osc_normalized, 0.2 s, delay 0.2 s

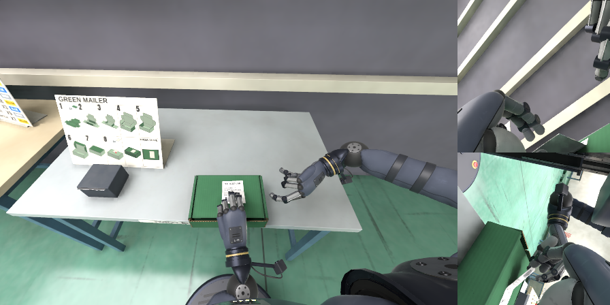R 394 -227 145, 53 69 -50, -82 56 -9, 86, tips 15 -4 124, 24 96 125, 6 98 125, -10 40 66, -21 39 59. L 371 -73 123, 90 -3 -44, -44 2 -90, 17, tips 15 -31 125, 24 -62 125, 6 -63 125, -10 -40 66, -22 -39 59. Base. Head -10 48. Camera 128 -14 626, 66 -12 -74, -17 -98 0

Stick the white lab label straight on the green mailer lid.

[0.054, 0.106, -0.007, -0.159, 0.136, -0.007, -0.69, 0.001, -0.029, 0.001, 0.000, -0.027, 0.000, 0.000, -0.019, 0.000, 0.000, 0.000, 0.000, 0.000, 0.000, 0.000, 0.000, 0.000, 0.000, 0.000, 0.000, 0.000, 0.66, 0.000, 0.000, 0.000, 0.000, 0.000, 0.000, 0.000, 0.000, 0.000, 0.000, 0.000, 0.000, 0.000, 0.000, 0.000, 0.000, 0.000, 0.000, 0.000, 0.000]
